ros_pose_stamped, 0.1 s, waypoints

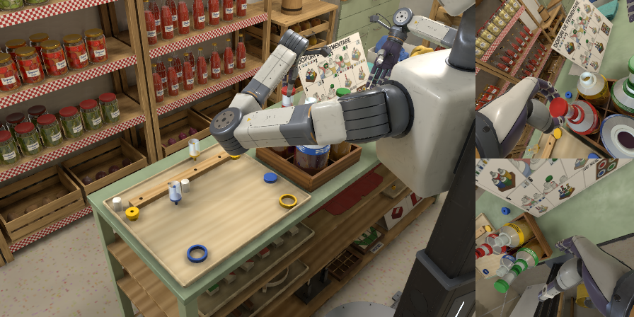R 576 -223 270, -58 75 -33, 37 -13 -92, 96, tips 15 -12 123, 21 106 124, 4 106 125, -13 107 122, -28 104 102. L 567 126 286, 1 0 -100, -94 34 -1, 37, tips 15 -20 124, 25 -72 125, 7 -71 125, -10 -43 56, -22 -42 51. Base. Camera -549 753 963, 74 -30 -61, -37 -93 0
right_pose: {position: {x: 0.5756, y: -0.2233, z: 0.2695}, orientation: {x: -0.741, y: -0.343, z: 0.127, w: 0.562}}
right_gripper: {position: 0.0960}
right_thumb: {thumb_x: 0.0150, thumb_y: -0.0120, thumb_z: 0.1231}
right_index: {index_x: 0.0211, index_y: 0.1057, index_z: 0.1242}
right_middle: {middle_x: 0.0040, middle_y: 0.1062, middle_z: 0.1253}
right_ring: {ring_x: -0.0125, ring_y: 0.1067, ring_z: 0.1216}
right_little: {little_x: -0.0281, little_y: 0.1044, little_z: 0.1022}
left_pose: {position: {x: 0.5674, y: 0.1261, z: 0.2861}, orientation: {x: -0.574, y: 0.819, z: -0.003, w: 0.005}}
left_gripper: {position: 0.0371}
left_thumb: {thumb_x: 0.0146, thumb_y: -0.0196, thumb_z: 0.1242}
left_index: {index_x: 0.0253, index_y: -0.0722, index_z: 0.1250}
left_middle: {middle_x: 0.0065, middle_y: -0.0712, middle_z: 0.1249}
left_ring: {ring_x: -0.0103, ring_y: -0.0430, ring_z: 0.0558}
left_little: {little_x: -0.0219, little_y: -0.0417, little_z: 0.0505}
base: {forward: 0.0000, left: 0.0000, turn_left: 0.000}

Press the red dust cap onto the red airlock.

right_pose: {position: {x: 0.5768, y: -0.2224, z: 0.2689}, orientation: {x: -0.742, y: -0.343, z: 0.128, w: 0.562}}
left_pose: {position: {x: 0.5673, y: 0.1262, z: 0.2877}, orientation: {x: -0.574, y: 0.819, z: -0.002, w: -0.001}}
left_gripper: {position: 0.0228}
left_thumb: {thumb_x: 0.0181, thumb_y: -0.0566, thumb_z: 0.1113}
left_index: {index_x: 0.0222, index_y: -0.0536, index_z: 0.1200}
left_middle: {middle_x: 0.0053, middle_y: -0.0539, middle_z: 0.1191}
left_ring: {ring_x: -0.0107, ring_y: -0.0425, ring_z: 0.0556}
left_little: {little_x: -0.0212, little_y: -0.0409, little_z: 0.0512}
base: {forward: 0.0000, left: 0.0001, turn_left: 0.000}
